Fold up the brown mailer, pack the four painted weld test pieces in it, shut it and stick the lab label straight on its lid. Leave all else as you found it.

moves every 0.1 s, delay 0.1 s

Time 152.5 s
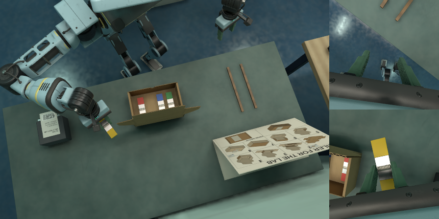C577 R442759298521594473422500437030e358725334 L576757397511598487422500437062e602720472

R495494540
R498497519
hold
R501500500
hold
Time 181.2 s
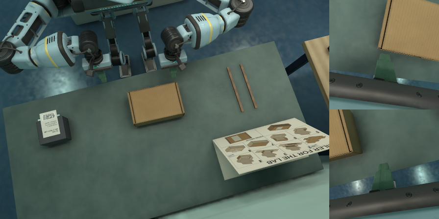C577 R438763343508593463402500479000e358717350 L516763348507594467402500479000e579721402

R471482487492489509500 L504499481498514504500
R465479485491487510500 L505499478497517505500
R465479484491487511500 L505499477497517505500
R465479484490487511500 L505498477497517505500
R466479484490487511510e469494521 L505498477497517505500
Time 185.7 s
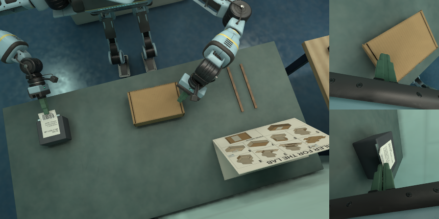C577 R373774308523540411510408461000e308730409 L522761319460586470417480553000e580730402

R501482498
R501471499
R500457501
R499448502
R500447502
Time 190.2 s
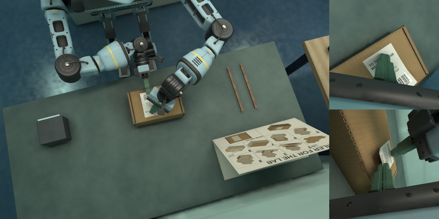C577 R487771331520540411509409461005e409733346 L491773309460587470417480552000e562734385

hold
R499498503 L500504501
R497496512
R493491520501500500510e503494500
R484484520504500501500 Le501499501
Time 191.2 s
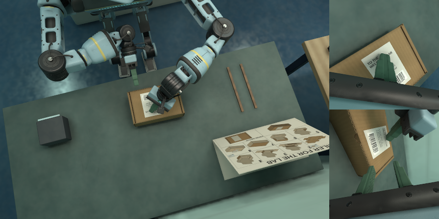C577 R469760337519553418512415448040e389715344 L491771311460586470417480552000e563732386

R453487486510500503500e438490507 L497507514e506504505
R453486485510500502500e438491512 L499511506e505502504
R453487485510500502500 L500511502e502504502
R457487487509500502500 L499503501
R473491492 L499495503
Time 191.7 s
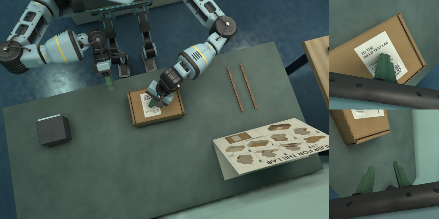C577 R444753330517568429515427433040e357711352 L490774316460586469417480552000e565734388

R491497497502501501500 L498488507
R500500500 L498489513
L497498518
L497508514
L498514506
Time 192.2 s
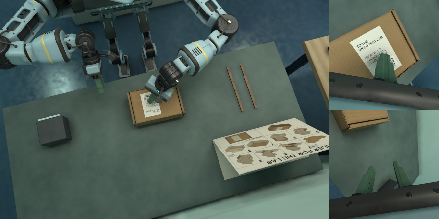C577 R439751329516571431516429431040e354711353 L489771321460586470417480552000e567732389

L499511501
L500503501
L499494503
L498487508
L497488514e504491503
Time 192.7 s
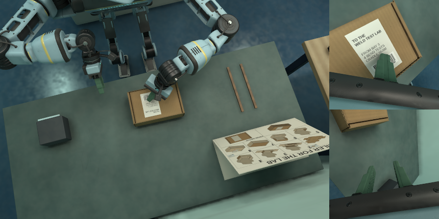C577 R439751329515571431516429431040e354711353 L488773324460586470417480552000e568733390

L496498518e507495506
L497508514
L498515507
L499511502
L500504500
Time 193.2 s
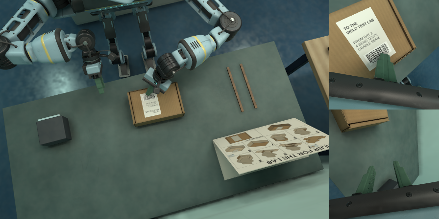C577 R439751329515571431516429431040e354711353 L487775330460587470417480552000e570734392

hold
hold
L506481502500500500520
L513462505500500500540
L525459510
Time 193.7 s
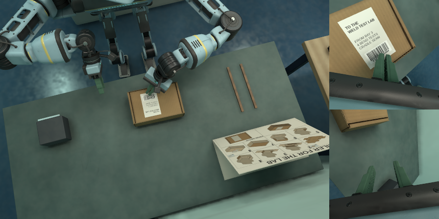C577 R439751329515571431516429431040e354711353 L489767331460586469417480552017e572730393

L536467514e522484525
L542473516e525488531
L543475517e523491532
L544476518e520492532
L541476516e518492532
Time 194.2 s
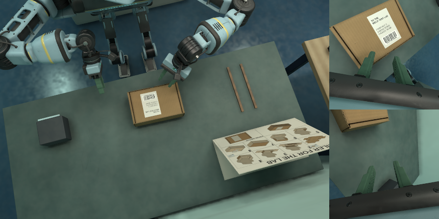C577 R439752329515571431516429431040e354711353 L511751339460586470417480552040e585724409

L525485510
L509495504
hold
hold
hold
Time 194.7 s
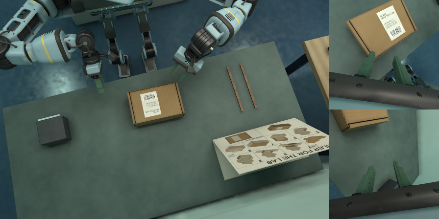C577 R439751329515571431516429431040e354711353 L517747342459586470417479552040e587723414

hold
L490507485500500500484
L479514470500500500469
L474519463
L475518464500500500478
L476517465
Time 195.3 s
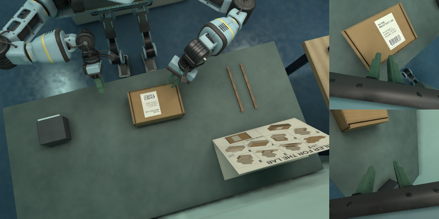C577 R439751329515571431516429431040e355711353 L509753330459586470417479553002e579726401

L476517465
L476519465e473504471
L476521467
L477526474
L479532483
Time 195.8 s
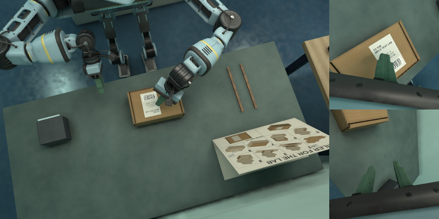C577 R439752329515571431516429431040e355711353 L497762314460587471418479553000e567728389

L487530492
L496523497
L500512499
L501504501
L500497504
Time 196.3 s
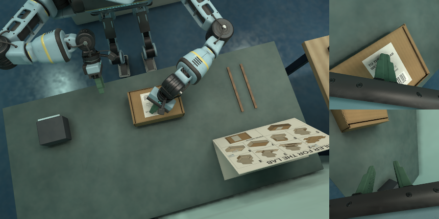C577 R439751329515571431516429431040e355711353 L491774309459586469418480553000e562734385

L499490508
L497490515e507491505
L496496519
L497508514
L499516506
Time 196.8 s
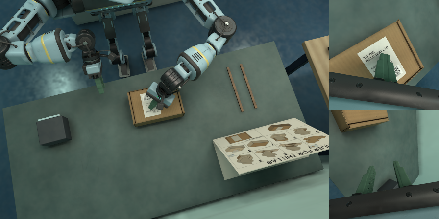C577 R439751329515571431516429431040e354711353 L490771315460586469417480553000e565733387

L499512502
L499503501
L499496503
L498489507
L497490514
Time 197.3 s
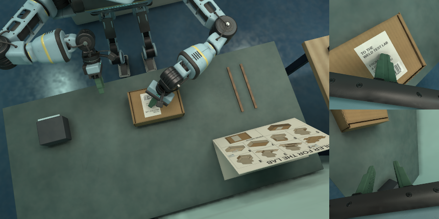C577 R439752329515571431516429431040e354711353 L490774316460586470417480553000e566733388

L496497519
L497508514
L498515506
L499512502
L500504501
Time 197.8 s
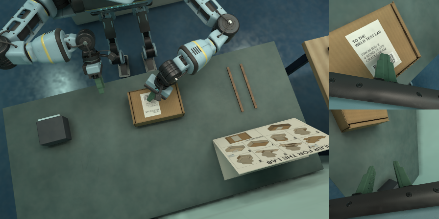C577 R439751329515571431516429431040e354711353 L488774323460586469417480553000e568734390

L499496504
L498489508e502491501
L497489514e505491504
L497497518
L497509514
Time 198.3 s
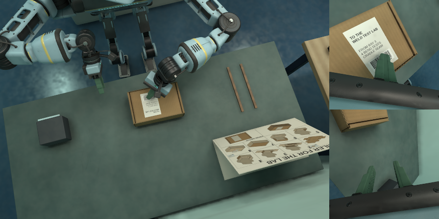C577 R439751329515571431516429431040e354711353 L487771327460586470417480553000e570732392

L498516506
L499511502
hold
hold
L505484502501500500520
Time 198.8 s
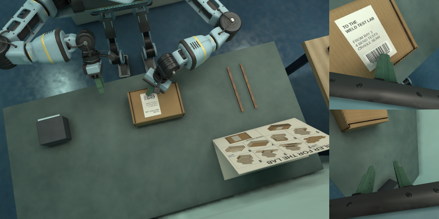C577 R439751329515571431516429431040e354711353 L487775330460586469417480553000e571734392

L513465505501500500540
L525459510
L536467515e523483526
L542472516
L544475517
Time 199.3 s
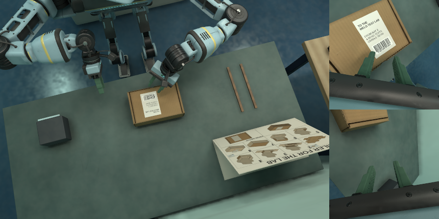C577 R439751329515571431516429431040e354711353 L497760334459586469417480552040e577727399

L544476517
L541477516500500499500
L525485510
hold
hold
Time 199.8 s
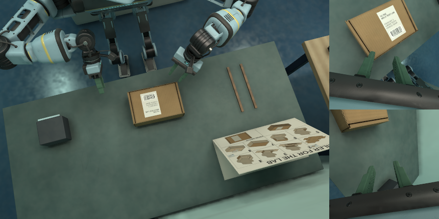C577 R439751329515571431516429431040e354711353 L517748342460586469417480552040e587724414

L500501499
hold
hold
hold
hold
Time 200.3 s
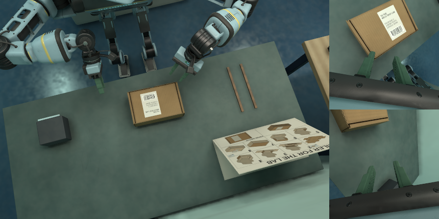C577 R439751329515571431516429431040e354711353 L517748342460586470417480552040e587724414

hold
hold
hold
hold
hold
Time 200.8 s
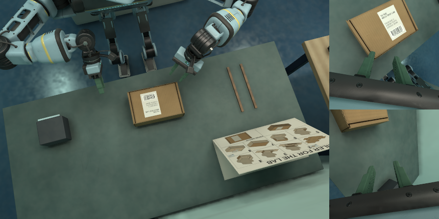C577 R439751329515571431516429431040e354711353 L517748342460586470417480552040e587724414

hold
hold
hold
hold
hold
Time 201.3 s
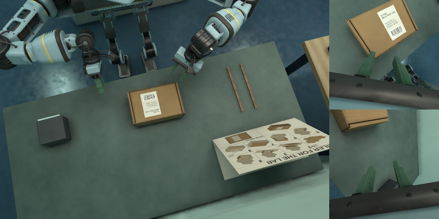C577 R439751329515571431516429431040e354711353 L517748342460586470417480552040e587724414

done
